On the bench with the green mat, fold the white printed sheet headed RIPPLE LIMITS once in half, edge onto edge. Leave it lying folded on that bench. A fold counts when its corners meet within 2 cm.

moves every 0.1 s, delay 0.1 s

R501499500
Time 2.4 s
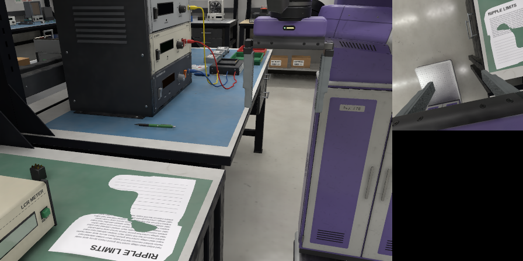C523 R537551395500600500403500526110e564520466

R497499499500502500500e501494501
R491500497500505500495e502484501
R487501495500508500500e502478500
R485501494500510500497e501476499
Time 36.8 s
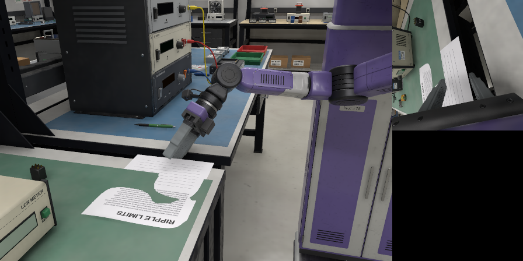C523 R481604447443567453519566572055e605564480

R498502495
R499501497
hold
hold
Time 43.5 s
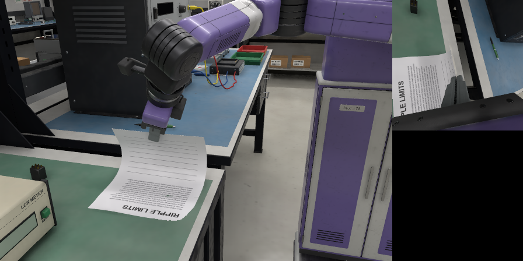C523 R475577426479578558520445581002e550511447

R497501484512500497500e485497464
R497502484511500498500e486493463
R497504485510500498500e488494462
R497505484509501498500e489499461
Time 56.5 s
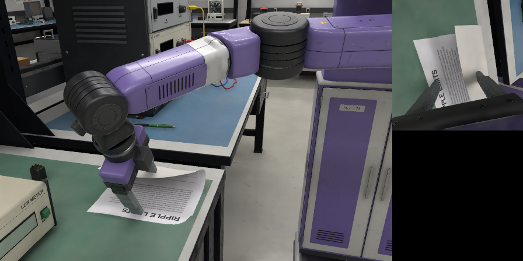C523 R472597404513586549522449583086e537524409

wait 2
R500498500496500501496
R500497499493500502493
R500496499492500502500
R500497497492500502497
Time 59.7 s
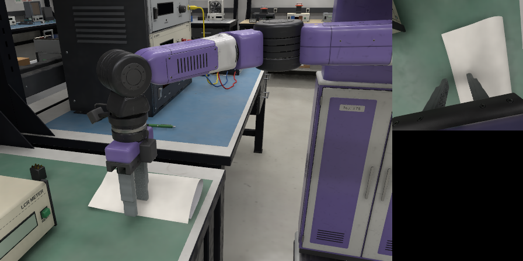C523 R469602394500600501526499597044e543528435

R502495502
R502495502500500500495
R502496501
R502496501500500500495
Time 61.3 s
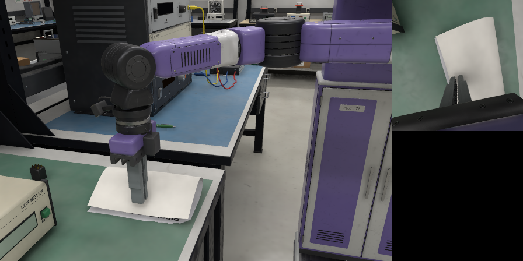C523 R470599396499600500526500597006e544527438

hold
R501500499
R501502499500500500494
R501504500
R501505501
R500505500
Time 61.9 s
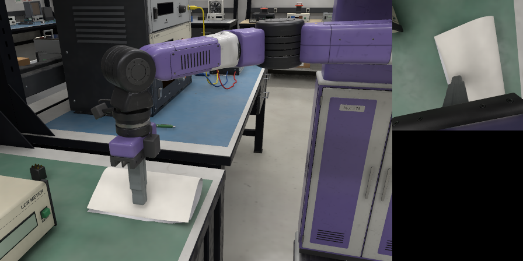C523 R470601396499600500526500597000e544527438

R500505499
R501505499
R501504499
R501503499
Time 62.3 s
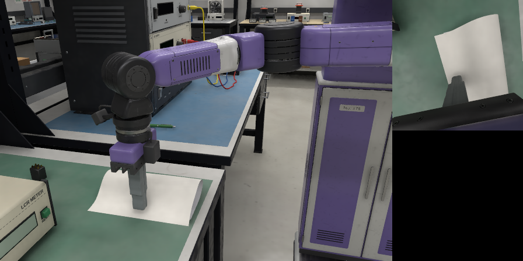C523 R470603396499600500526500597000e544529437

R501503499501500500500
R501502500504500499500
R500500500508500498500e493493482
R500499500512500497500
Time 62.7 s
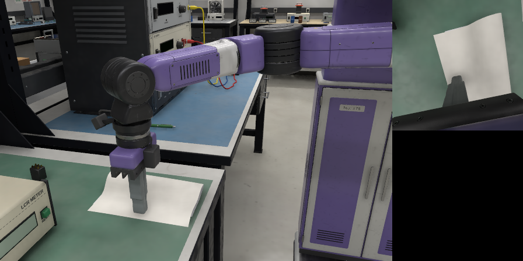C523 R470605396500600503526498597000e544530435

R501499500514500496500
R501498500515500496500
R501498500516500496500
R502498500516500496500
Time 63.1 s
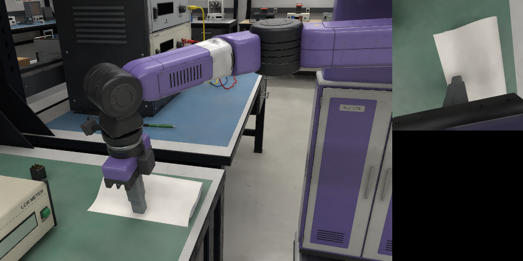C523 R470604396506597522525478594000e539527422

R502497500516500496500
R502497500515500496500
R501497500512500497500
R501497500507500499500
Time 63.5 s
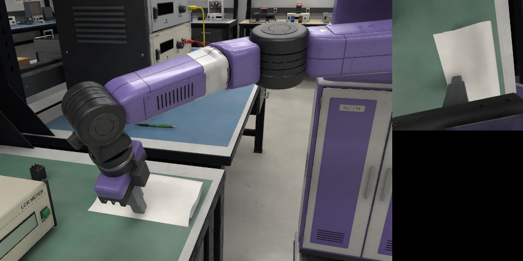C523 R470604396512589543523455586000e537528404

hold
hold
hold
hold
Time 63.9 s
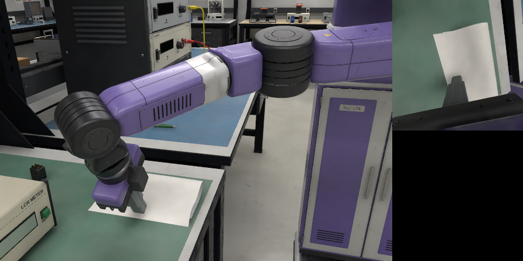C523 R470603396513586549523450583000e537529398

R500500500
R500501499
hold
R501501500500500500514
R501500501501500500507
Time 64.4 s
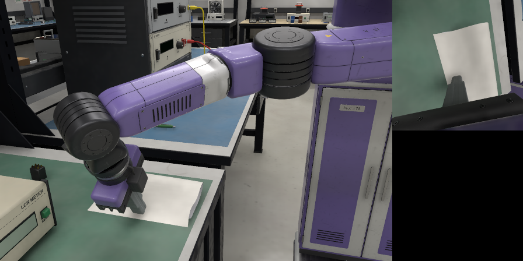C523 R470604396513586549523450583000e537530397

R502500501501500500510
R502500502501500499500
R501501502501500499507
R501501503
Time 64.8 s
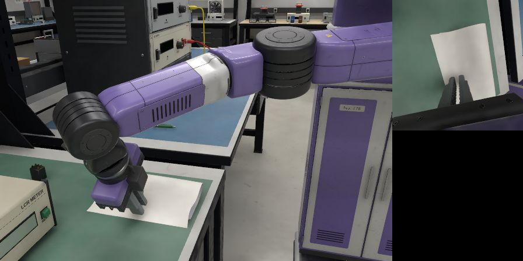C523 R470603396514586550522448583009e537530396

R501502502501499500506
R501501503
R502502502501500500506
R502501502
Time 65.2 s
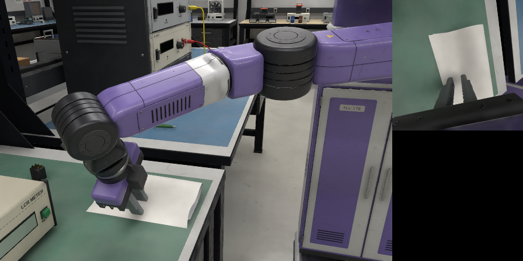C523 R470602397514585551522447582019e537530396

R502501501501500500506
R502501503
R503502502500500500506
R503501503
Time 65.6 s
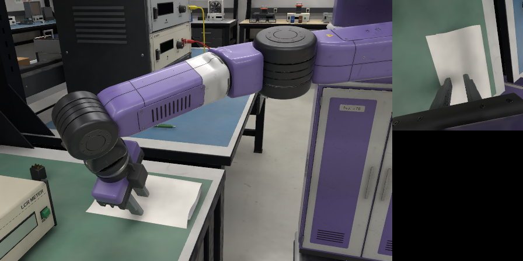C523 R470601398514584553522446581029e537529396

R502502503
hold
hold
hold
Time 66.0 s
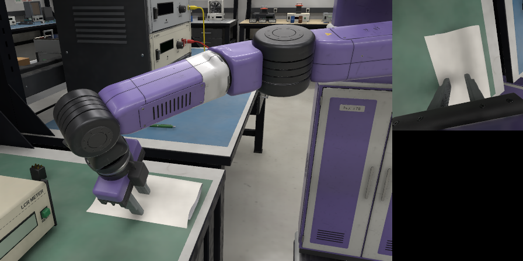C523 R470601399514584552522446581034e537529398

hold
R502501502501500500506
R503500504501500500513
R503499505
R503499505500500500517
R502501503
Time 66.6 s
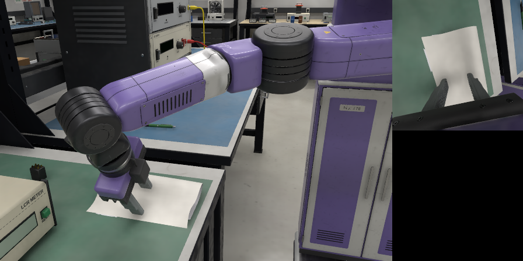C523 R471600400514584553522446581047e537528400

R502502503500500499508
R503501505
R503501504500500500508e500496509
R503501505499500500500
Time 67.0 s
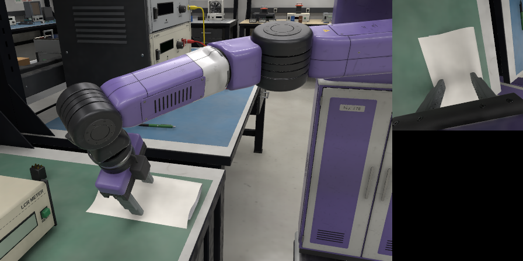C523 R471599401514584552522446581067e537527402

R503502505499500500508
R503501506499500500500
R503502505499500500508
R504502506498500500500
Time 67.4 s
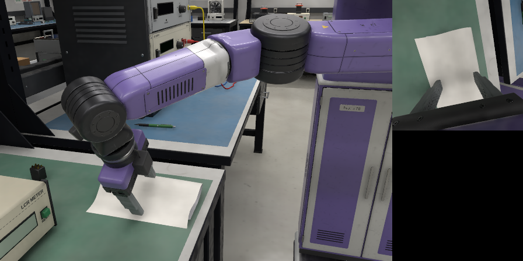C523 R472598403513585550522448582081e537525406

R504503505498500501507
R503502506498500501500
R503504505497500500504
R503503506497500500500
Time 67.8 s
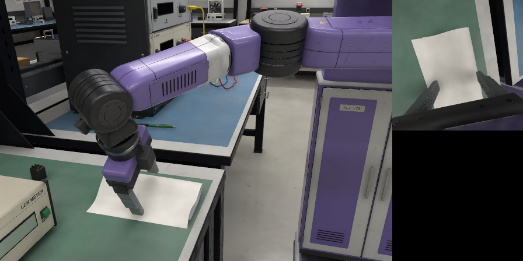C523 R472598405512588546523453585092e537524413

R502504505497500501504
R503504505496500501500
R503504504496500501500
R503505503495500501500
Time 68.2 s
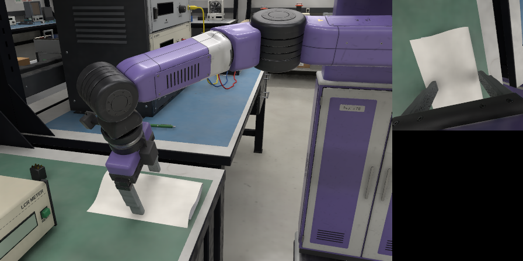C523 R473599406510591539524459588096e538523419

R502506502494500502500
R502506502493500502500
R502506503493500502500
R502505503493500502500
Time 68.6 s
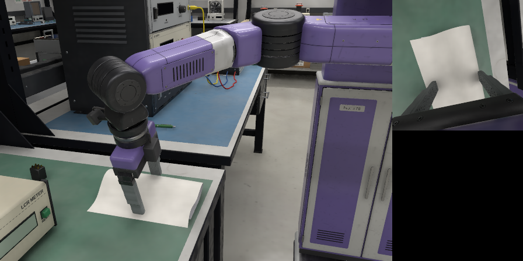C523 R473601407507595530525470592096e540523427

R502505502493500501500
R502505502493500501500
R502505501494500502500
R502505501494500502500
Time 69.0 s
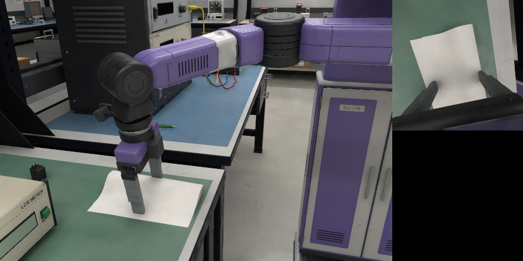C523 R473602407505598520525480595096e543525435

R502504502494500501500
R502504501495500501500
R501504501495500502500
R501504501495500501500
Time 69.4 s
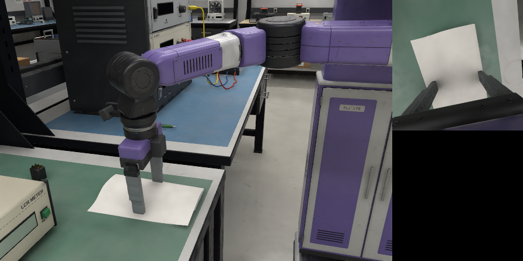C523 R473604407502599510526489596096e546527441

R501503501496500501500
R501503500496500501500
R502503500496500501500
R502503500497500501500
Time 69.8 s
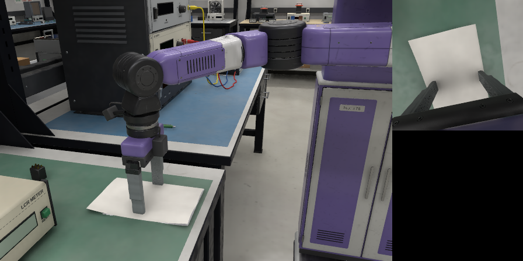C523 R473605407500600502526498597096e548529445

R502502500497500501500
hold
hold
R501502500
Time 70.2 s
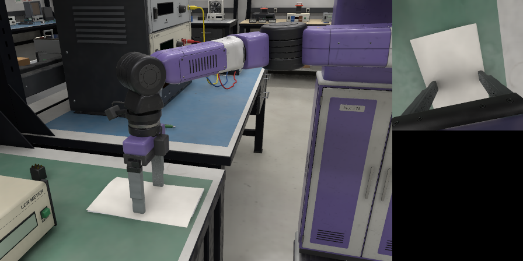C523 R473605407499600499526501597096e549530447

hold
hold
R501500500
R501498501
R501496501
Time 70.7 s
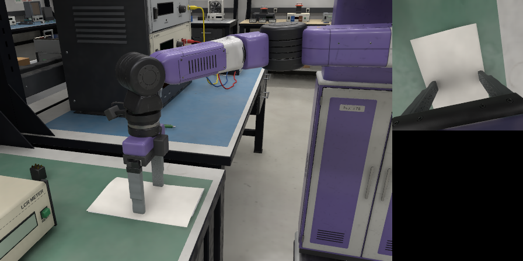C523 R473605407499600499526501597096e549530446

R500493500500500500500
R500491500
R501491500
R501491501
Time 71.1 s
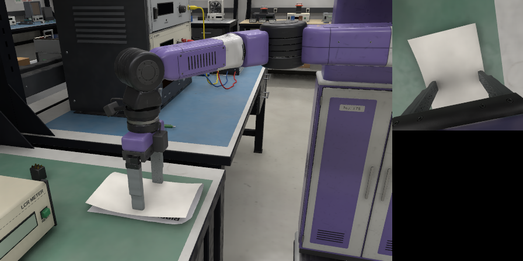C523 R473603408499600499526501597096e549529446

R501492500501500500500
R502493500
R502495500
hold
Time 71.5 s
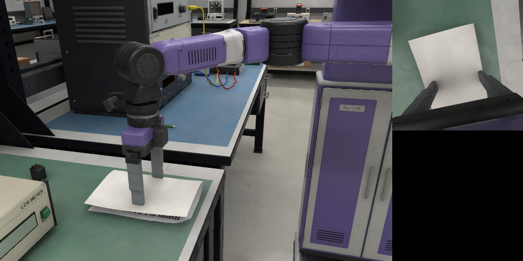C523 R473600408499600500526500597096e549528446

R501498500
hold
hold
hold
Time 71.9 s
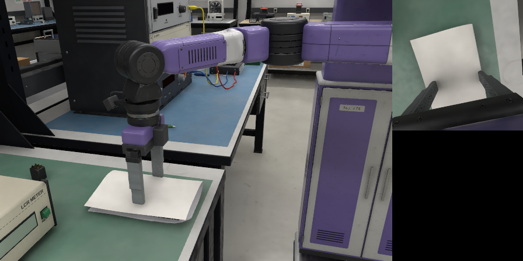C523 R473600408500600500526500597096e549527447

hold
hold
hold
hold
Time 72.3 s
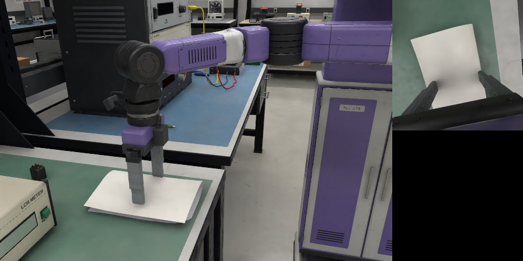C523 R473600408499600500526500597096e549527447

hold
hold
hold
hold
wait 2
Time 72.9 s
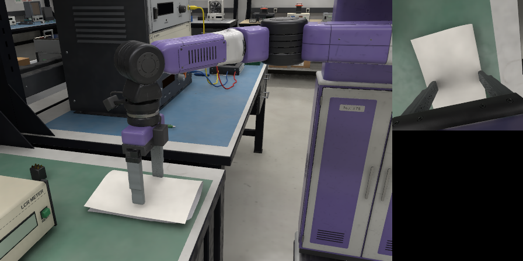C523 R473600408499600500526500597096e549527447

hold
hold
R501497500
R501495500
R501494500
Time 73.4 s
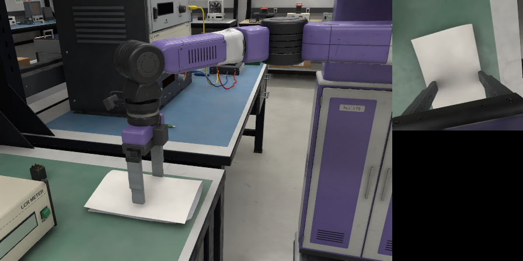C523 R473599408500600500526500597096e549527447

R500493500
R500493500
R501493500
R502494500
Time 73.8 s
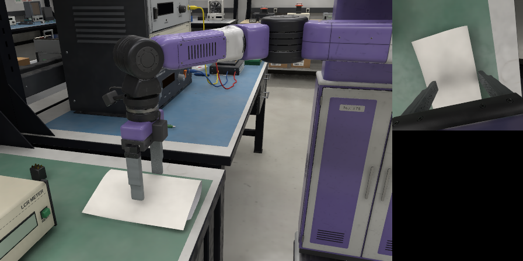C523 R473597408499600500526500597096e549526447

R501495500
hold
hold
hold
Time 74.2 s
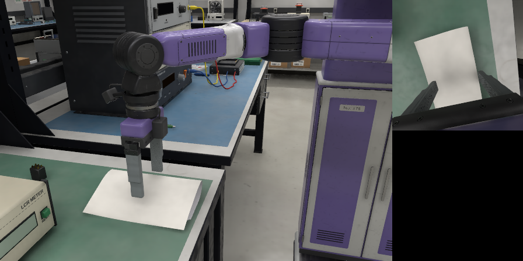C523 R473596408499600500526500597096e549525447

hold
hold
R502497501500496500504
R502495502500492500500
R502494503500490500500
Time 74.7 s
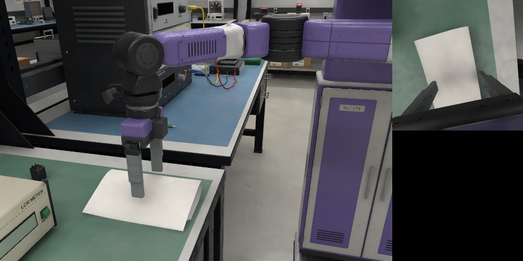C523 R473596408500600500525500597096e549525447

R502494503500488500500e501495502
R502495502500487500500
R501496502500487500500
R501498503500486500500
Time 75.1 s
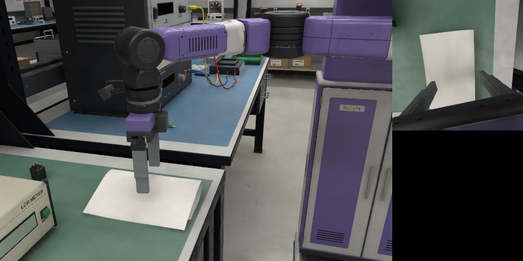C523 R473594409500600500506500600100e549524448

R501497505500485500505
R502497504500485500500
R502497504500484501503
R501498504500483501500e502497503
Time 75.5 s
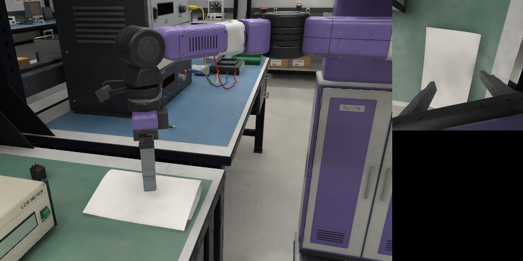C523 R474593411500600500484500599105e550524449

R501498505500483500500
R502498504500483500500
R503499504500483500503
R502497504500482500500
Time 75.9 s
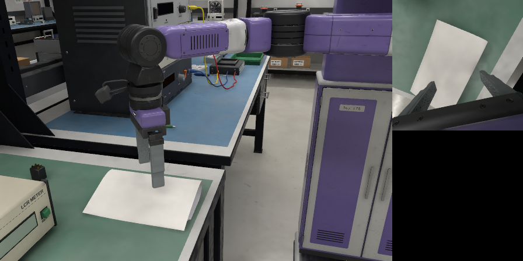C523 R474593413499600500458500591103e551524450

R502498504500482500503
R502499505500482500500
R502499505501482500500
R501499505501483500500
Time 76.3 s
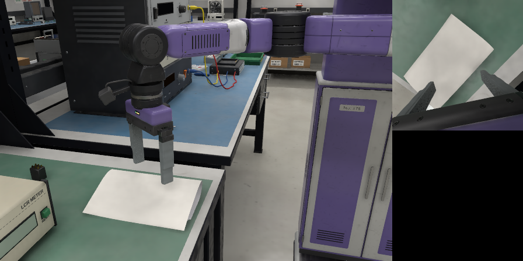C523 R474593414500600499435500576107e551524451

R501499504500482500500e501497502
R502500504500482500500
R502500504500483500503
R501499504500485500500
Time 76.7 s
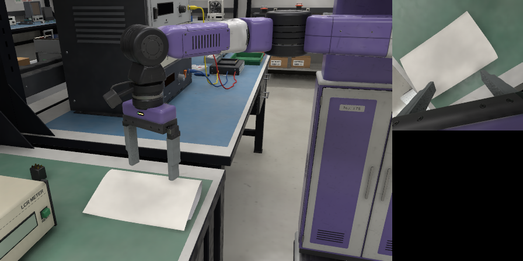C523 R474593416500600500419500558107e552524452

R501501503500486500500
R502501502500488500500
R502501501500490500500
R501504500500492500500
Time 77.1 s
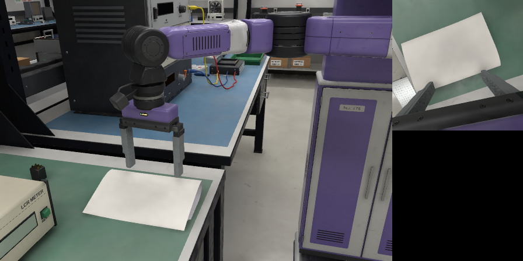C523 R474594417500600500407500538110e552525453

R500507501500494501500
R501507502
R503505504500499500500
R503504504
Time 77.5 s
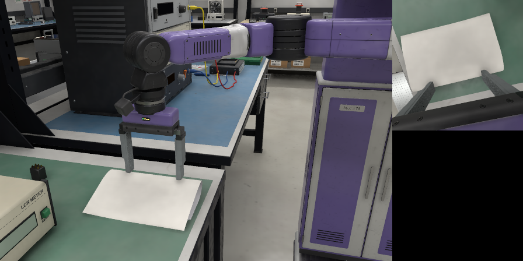C523 R474597418499600500404500527110e553526453

R503505505
R503507504
R503508504500499500500e502501503
R503508503
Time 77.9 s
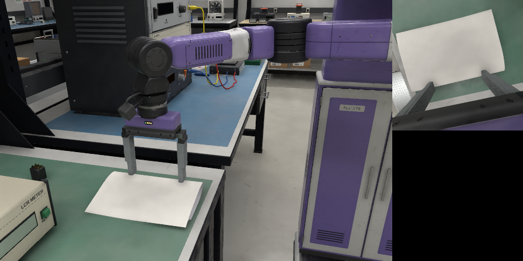C523 R475600420500600500404500527110e554528455

R502506502
R501507501
R500507501
R501506501
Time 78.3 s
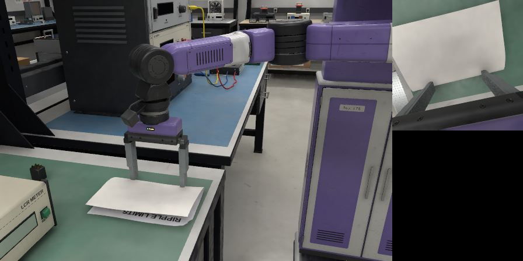C523 R476604421500600500403500526110e554529455

R501504501
R501504501
hold
hold
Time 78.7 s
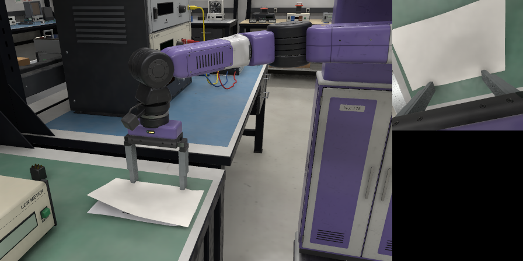C523 R476605421500600499403500526110e554530455

hold
hold
hold
hold
